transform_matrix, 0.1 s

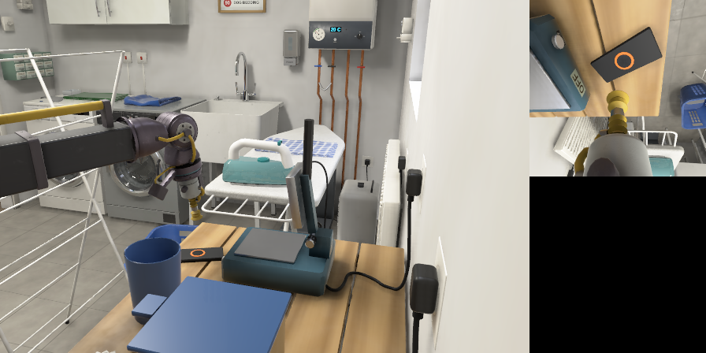R 700 -417 92, 12 -13 -98, -6 99 -13, 40. Camera -76 -790 467, 91 26 -32, 28 -96 0
matrix: -0.991 -0.064 0.121 0.700 -0.080 0.989 -0.126 -0.417 -0.112 -0.134 -0.985 0.092; gripper: 0.040

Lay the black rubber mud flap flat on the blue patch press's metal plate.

matrix: -0.999 0.032 0.043 0.696 0.029 0.996 -0.087 -0.413 -0.045 -0.086 -0.995 0.064
